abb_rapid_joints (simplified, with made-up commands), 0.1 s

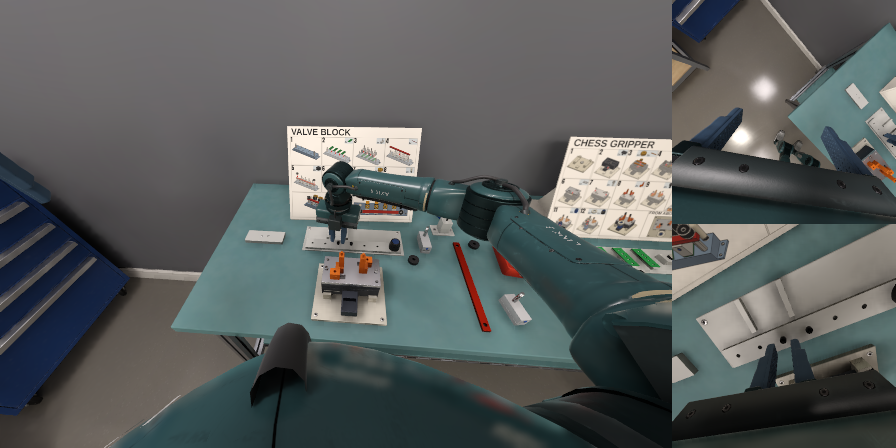R joints 72 19 -86 69 -105 82 -105, 542 -97 897, 0 0 -100, -41 -91 0, 20. L joints -3 119 17 111 -69 81 -133, 403 400 1209, 24 8 -97, 34 -94 0, 110. Torso joints 465. Base. Head -10 45. Camera 109 -14 1396, 70 -12 -71, -17 -98 0
T_ROB_R: MoveAbsJ [72.4,19.2,-86.2,68.8,-104.9,82.1,-105.5], v10, fine, tool0;
T_ROB_R: g_MoveTo 20.2;
T_ROB_L: MoveAbsJ [-2.5,118.5,16.5,110.7,-69.3,81.0,-133.5], v10, fine, tool0;
T_ROB_L: g_MoveTo 110.0;
Set_torso [465.4];
Set_base [0.0,0.0,0.0];
Set_head [-10.1,45.0];

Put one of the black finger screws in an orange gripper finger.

T_ROB_R: MoveAbsJ [71.2,18.8,-86.6,67.3,-105.5,80.5,-106.1], v100, fine, tool0;
